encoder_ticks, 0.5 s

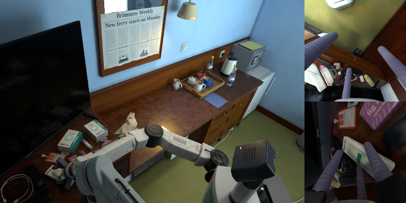R joints 101 17 93 67 25 99 68, 862 -94 272, 67 -22 -71, -61 -71 -35, 65. L joints 152 22 52 72 10 -129 82, 574 149 481, 0 0 -100, 0 100 0, 116. Torso joints 649. Camera 453 425 1205, 0 -78 -62, -99 -7 9
3193,2241,3105,2810,2331,3176,2820,65,3777,2294,2634,2864,2165,583,2985,116,649

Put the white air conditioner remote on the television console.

3190,2245,3104,2816,2330,3174,2823,41,3777,2294,2634,2864,2165,583,2985,116,649
